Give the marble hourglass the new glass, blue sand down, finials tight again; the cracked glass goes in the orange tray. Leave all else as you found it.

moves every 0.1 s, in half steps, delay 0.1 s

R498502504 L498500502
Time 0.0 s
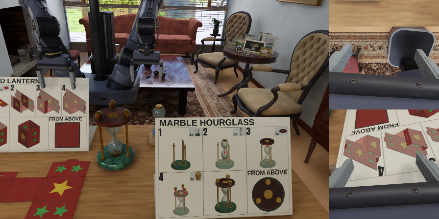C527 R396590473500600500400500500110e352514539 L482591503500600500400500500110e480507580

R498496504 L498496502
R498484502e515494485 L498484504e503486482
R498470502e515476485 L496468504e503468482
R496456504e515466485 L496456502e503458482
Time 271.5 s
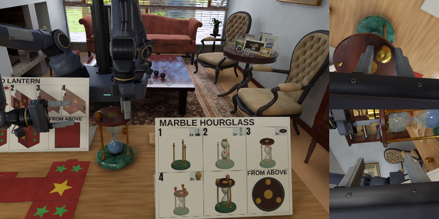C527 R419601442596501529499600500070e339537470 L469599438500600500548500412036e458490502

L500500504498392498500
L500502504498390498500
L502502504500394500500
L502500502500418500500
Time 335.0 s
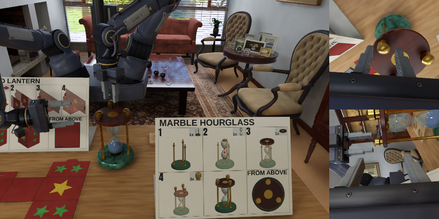C527 R419601442596501529499600500070e339537470 L452590454500600500584500445038e505497504

hold
hold
hold
R490496502500500500507 L504486508498500500512
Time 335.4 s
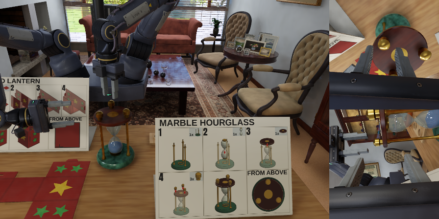C527 R419601442596501529499600500070e339537470 L452588454500600500584500446038e505495506

R480492499500500500514 L507472514498500500524
R474488497 L509466516
R476488497498500500520 L509468514500500500536
R478490497 L508468512
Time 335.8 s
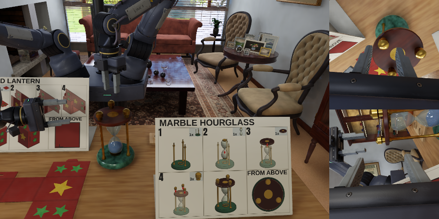C527 R415599441596501529499600500075e337536471 L453582456500600499584499446047e505493511

R478490497500500500514 L507466514500502500531
R478488499 L507466516
R478488499500500498507 L509468516500500500515
R478488499 L507468516
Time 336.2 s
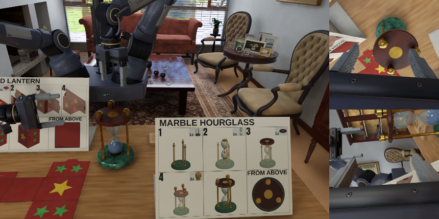C527 R411597440596501529499600500097e335534472 L455576458501600499583499445085e505490517

R478488499500500500507 L507470514500500500511
R476488499 L509468514e513512484
R478490499 L509470516
R488494502 L506482512e513516472
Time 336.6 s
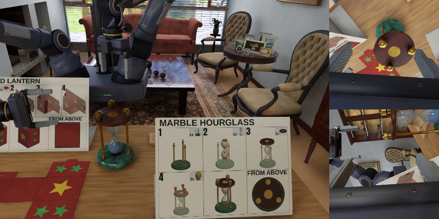C527 R405594439596500529499600500110e333533474 L457568461501600499584499445109e505488523

hold
hold
hold
hold
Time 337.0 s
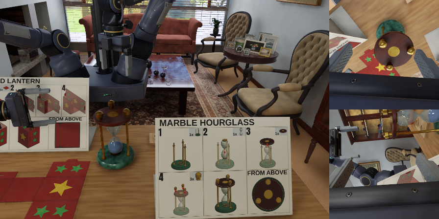C527 R404593439596500529500600500110e332532474 L457567462501600499584499445109e506488525

L502500504
hold
hold
hold
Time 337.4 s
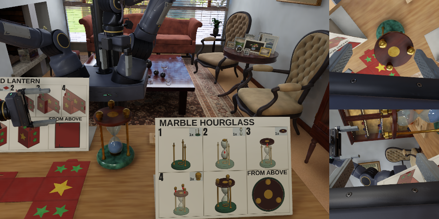C527 R404593439596500529500600500110e333532474 L457567462501600500584499445109e506488524

hold
hold
hold
hold
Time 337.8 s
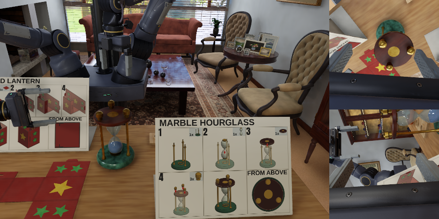C527 R404593439596500529500600500110e333532474 L457567462501600499584499445109e506488524

done
